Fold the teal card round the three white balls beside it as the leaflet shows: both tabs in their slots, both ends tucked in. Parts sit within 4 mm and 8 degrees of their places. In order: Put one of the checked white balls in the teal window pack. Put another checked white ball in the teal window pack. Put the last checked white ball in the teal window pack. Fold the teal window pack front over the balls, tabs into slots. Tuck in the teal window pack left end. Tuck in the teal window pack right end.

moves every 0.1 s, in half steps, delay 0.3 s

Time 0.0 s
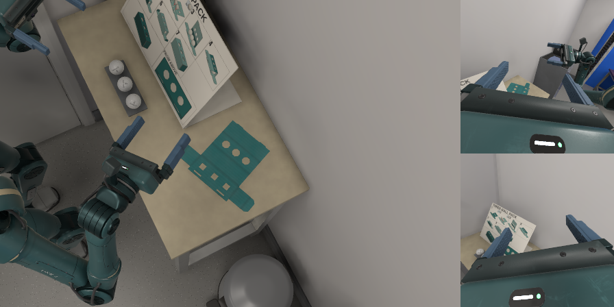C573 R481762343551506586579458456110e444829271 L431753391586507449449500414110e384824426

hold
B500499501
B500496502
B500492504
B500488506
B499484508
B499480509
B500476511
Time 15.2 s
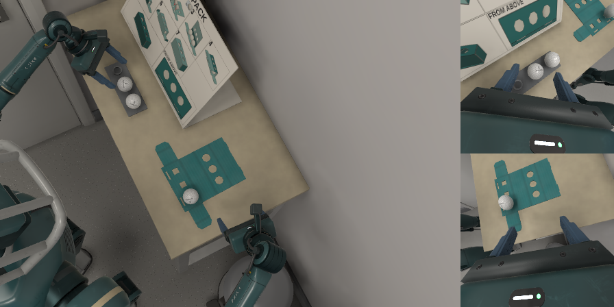C573 R526853317474577559592500540087e500831224 L444852413562576479468500405070e362836372

L500500500
hold
hold
L504532498500500500496
L510562495500500500492
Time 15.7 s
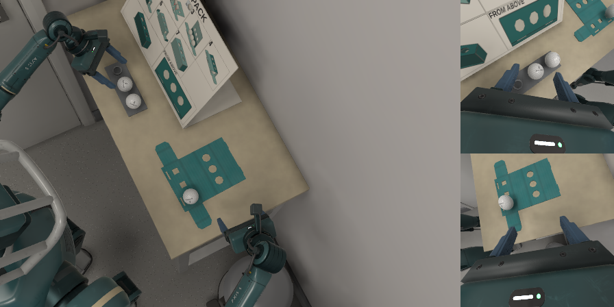C573 R526853317474577559592500540087e500831224 L444852413562576480469500405070e362836372

L519570492e512518479
L525556492e520514480
L518534494
L506512497
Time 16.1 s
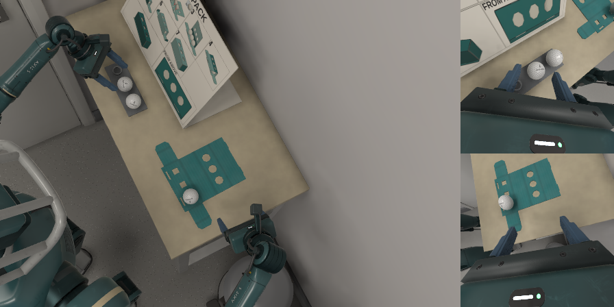C573 R526853317474577559592500540087e500831224 L446861413561576480469500405062e363839369

hold
L500498500500500500475
hold
hold
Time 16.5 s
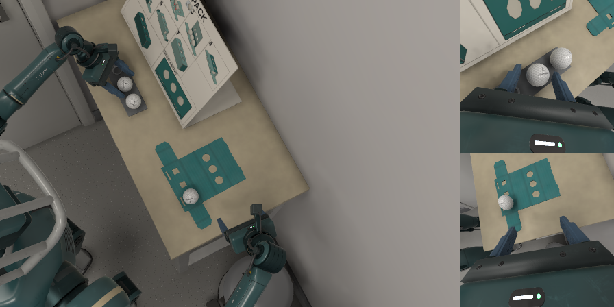C573 R526853317474577559592500540087e500831224 L449867411561576479469500405062e365840368

hold
hold
hold
L500496500500500498494
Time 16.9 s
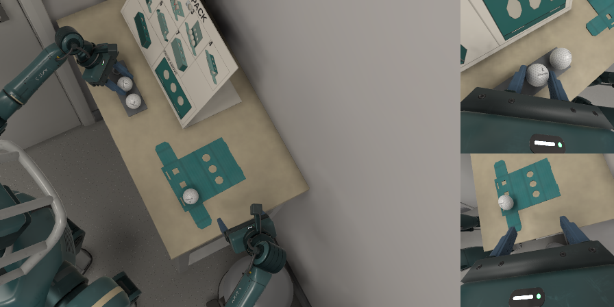C573 R526853317474577559592500540087e500831224 L449867411561576479469500405042e365839368

L502480496500504498500
L505460489500508500500
L514446479500510500500
L523444464500510500500
L533450445500510500500e524502498
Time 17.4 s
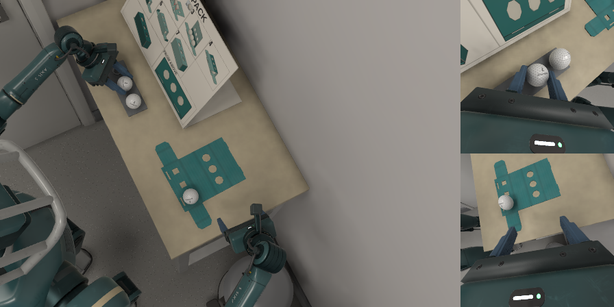C573 R526853317474577559592500540087e500831224 L449864411562576478467500406041e365839369

L544456430500510500500e531508491
L552466417500510500500e535510485
L556476408500510498500e536510481
L557486404498512498500e538512474
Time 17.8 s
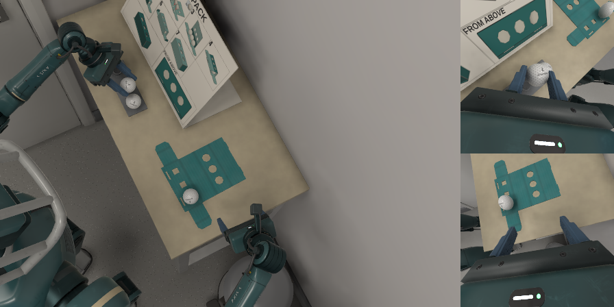C573 R526853317474577559592500540087e500831224 L455853402560576474460500408041e370839369

L557494404498512500500e542512472
L559502406500510500500e541512470
L557508406500508498500e539512468
L554514411500510498500e537510466
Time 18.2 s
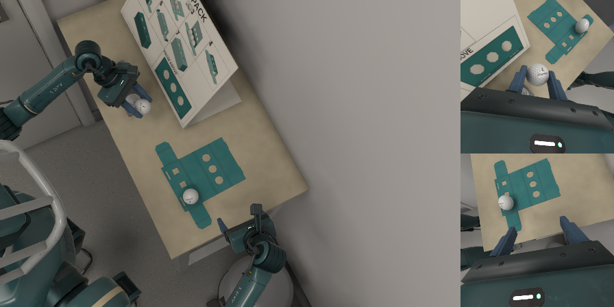C573 R526853317474577559592500540087e500831224 L467849382558576469453500412041e378841364

L552518415500510498500e537508466
L547522421500510500500e533506467
L541524428498510500500
L536526438498510500500
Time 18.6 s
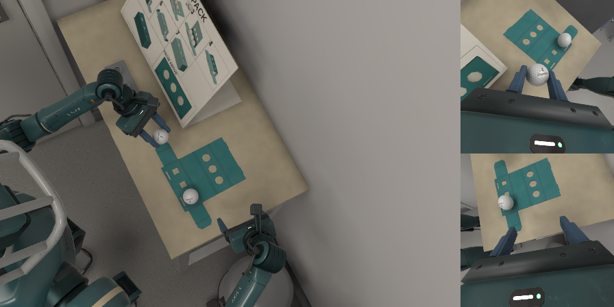C573 R526853317474577559592500540087e500831224 L479851362556575465447500415041e386843357

L531530449500508498500
L524530460500508498500
L515530468500510500500
L508518481
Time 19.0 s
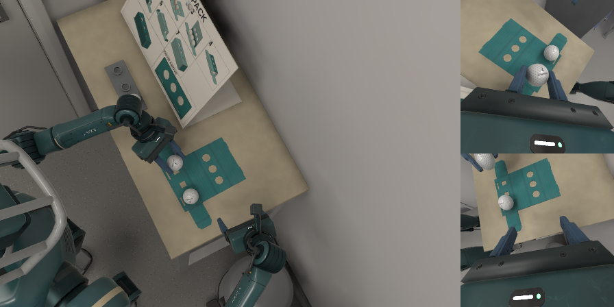C573 R526853317474577559592500540087e500831224 L488857347553575461441499420041e392844352

hold
hold
hold
hold
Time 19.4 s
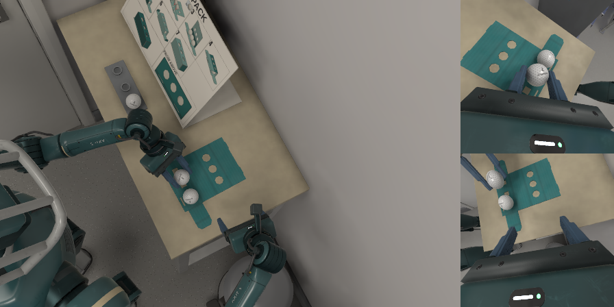C573 R526853317474577559592500540087e500831224 L491862342551575458437500423041e393844350

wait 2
L502516496
L503530492e497506484
L503536492
L504530496
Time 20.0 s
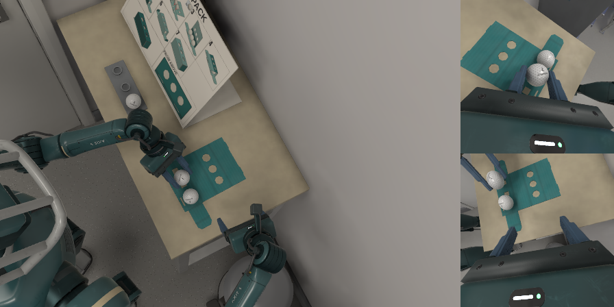C573 R526853317474577559592500540087e500831224 L491863342551575458437500423041e393844350

L502520498
L500510500500500500513
hold
hold
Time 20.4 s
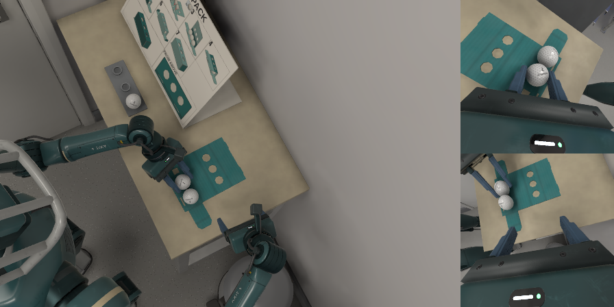C573 R526853317474577559592500540087e500831224 L492869340551575458437500423041e392845348

hold
L498496502
L495480509
L490460517
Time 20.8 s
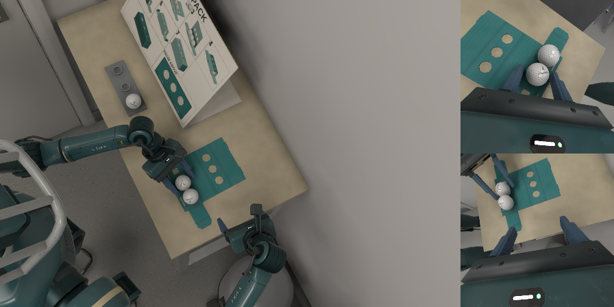C573 R526853317474577559592500540087e500831224 L492870340551575458437500423054e392845348

L481448530500496500500
L474444543500492500500e488498519
L463446556500488500500e482498522
L454450567500486500504e473496529
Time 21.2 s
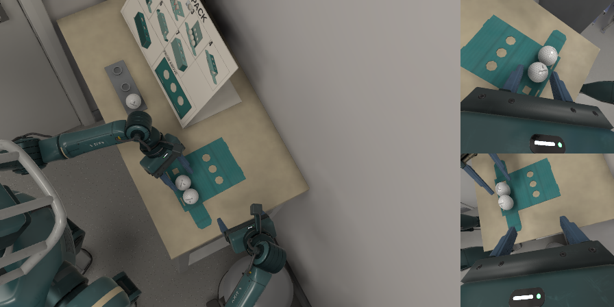C573 R526853317474577559592500540087e500831224 L490864343551575458437500422054e392844350

L449458575500486500500e467496533
L443466582500486502506e463494534
L442476584500486502500e459494530
L440484586500486500503e456492528
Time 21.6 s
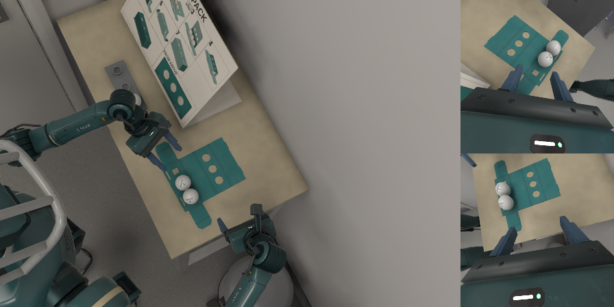C573 R526853317474576559592500540087e500831224 L480851358555575464446500416058e386844357

L440492586500486500500e454494526
L442498584500486502504e456492522
L447506577500486502500e459494518
L453510573500486502500e463494514
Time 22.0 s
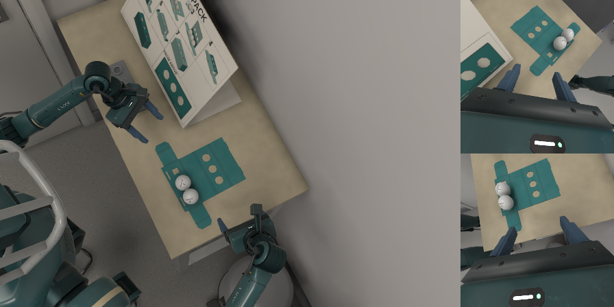C573 R526853317474577559592500540087e500831224 L467847377559575470455500411066e376842363

L458514566502486502500e467496509
L463518558502486500500e470498503
L470522547500484500500e476502498
L477520536500486502500e482502496
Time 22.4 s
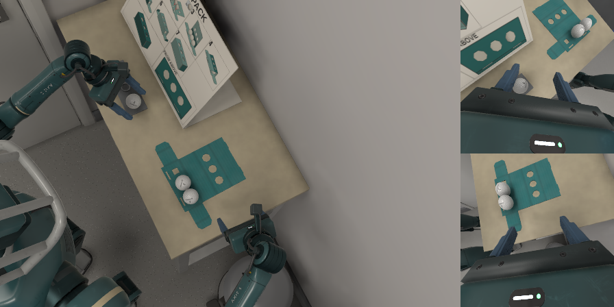C573 R526853317474577559592500540087e500831224 L456849392561576477465500406070e368841366

L488514521500492502500
hold
hold
hold
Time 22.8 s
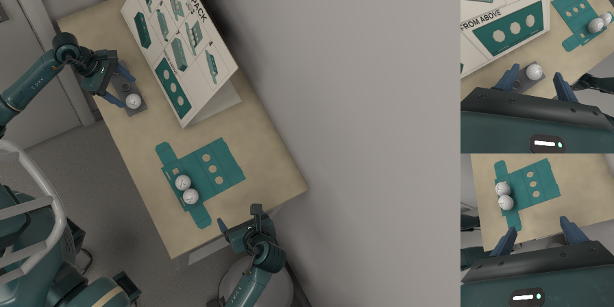C573 R526853317474577559592500540087e500831224 L451853400562577482473500404070e364841366

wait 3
L504532498500500500496
L510562495500500500492
L519570492
L523558492
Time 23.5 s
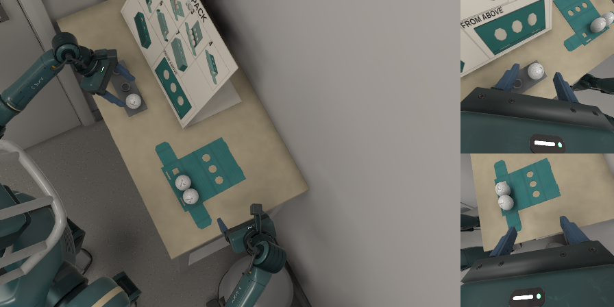C573 R526853317474577559592500540087e500831224 L451853400562576483473500404070e364842365

L518534494
hold
hold
L498500500500498500475
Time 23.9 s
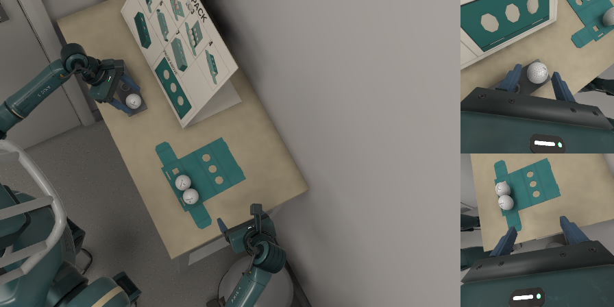C573 R526853317474577559592500540087e500831224 L455866399562577482473500404062e365843362

hold
hold
hold
hold
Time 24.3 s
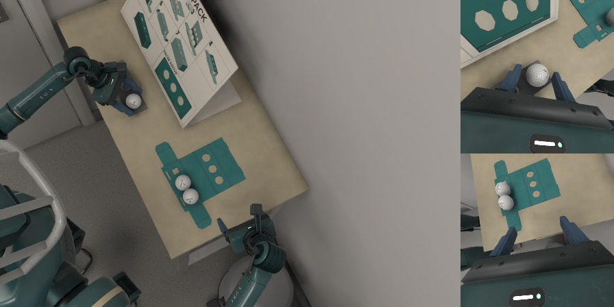C573 R526853317474577559592500540087e500831224 L455867399562577483474500403057e365844362

hold
L500496500500502500500
L502478498500506500494e509498505
L503458494500512500500e513492513
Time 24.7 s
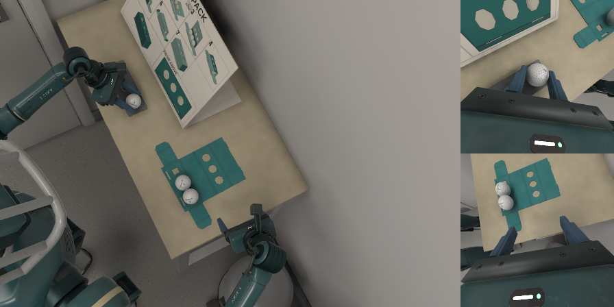C573 R526853317474577559592500540087e500831224 L455867399562577483474500403041e365844362

L512442483500514500500e518488518
R502500504 L519438470500514500500e522488518
R510498523502498498500 L533442449500514500500e531494511
R519494548502494496500 L546452431500514500500e540498500
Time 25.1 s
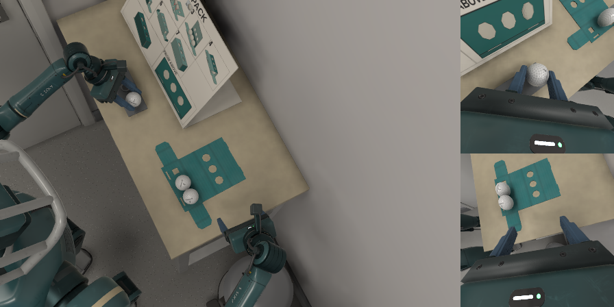C573 R526853317474577559592500540087e500831224 L457859397561577479467500406041e367842364

R527492570502494496500 L553468421500514500500e545502490
R534490583502494496500 L556484416500514500500e545504484
R537492593503494494500 L556500414500514500500e544506478
R539496599503496494500 L556512416500514500500e542506474
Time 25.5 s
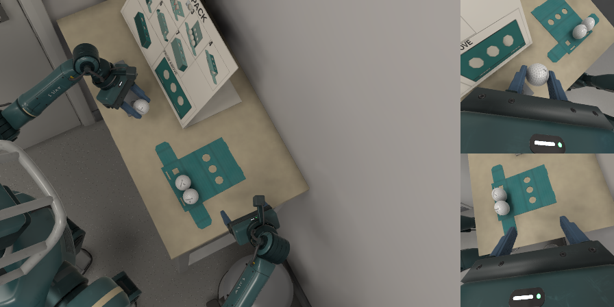C573 R530852326474576559590498543087e504831234 L465849383558577473458500409041e375841365

R540504601504496496500 L551522421500514500500e535506471
R539512597504494496500 L545528427500514498500e529506471
R534526583501494494500 L536534438498514498500e524506476
R526538568501496494500 L531536447500514500500e520506480
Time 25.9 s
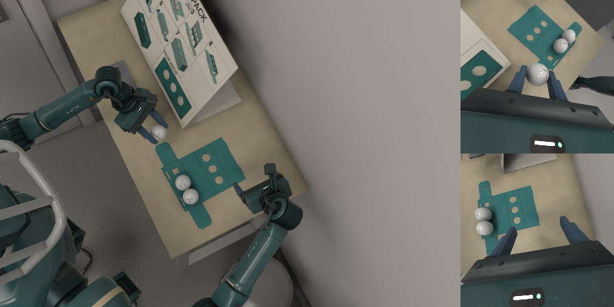C573 R538851347474576559588494547087e509826255 L478851365554577467448500414041e385842359

R518546544503498494500 L522536460500514500500
R510546523502498496500 L515532470500512500500
R505530508 L508518483500508500500
L503506494
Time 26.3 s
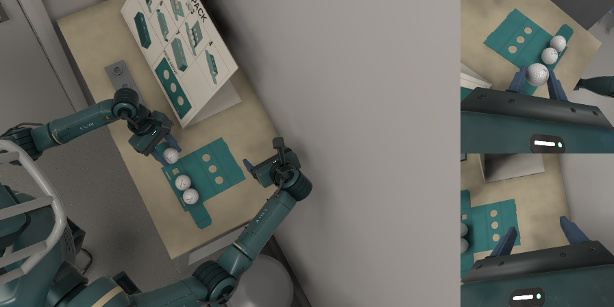C573 R544858362474576559586491550087e509820272 L485859354551577461439500420041e389844355

hold
hold
hold
hold
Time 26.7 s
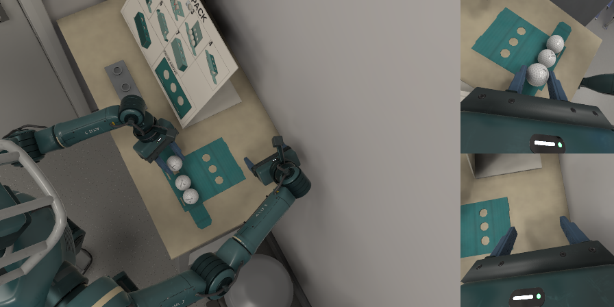C573 R544862363474576559586490551087e509819274 L486862352549577460437500423041e390843354

hold
L502514496
L503530492
L503536492
L502532496
L500520498
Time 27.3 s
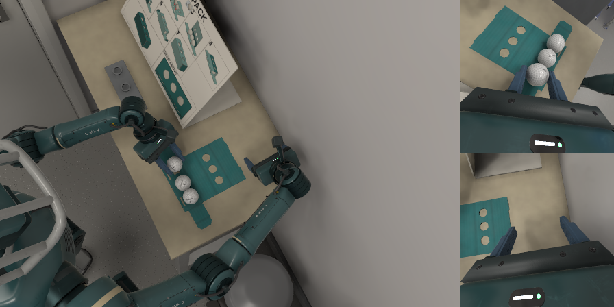C573 R544862363474576559586490551087e509819274 L486865351549577460437500423041e389844354

L500510500500500500513
hold
hold
hold
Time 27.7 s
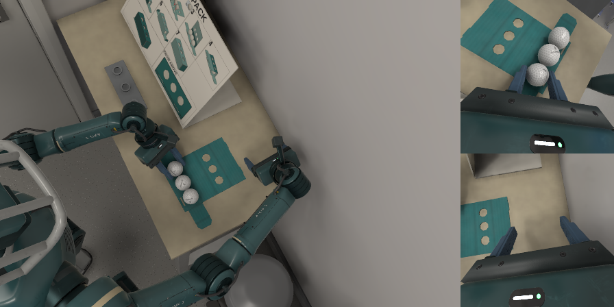C573 R544862363474576559586490551087e509819274 L486870350549577459437500423043e389845353

L498498502
L495492509
L490486517
L488484521e495498507
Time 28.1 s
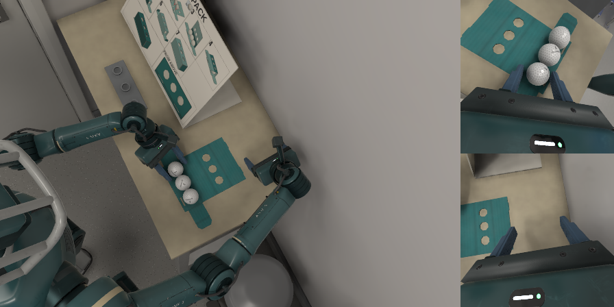C573 R544862363474576559586490551087e509819274 L486870350549577459437500423054e389845353

L488488521500500500494e494498505
L488490523500498500500
L486494525500494500484
L486498525500492500500
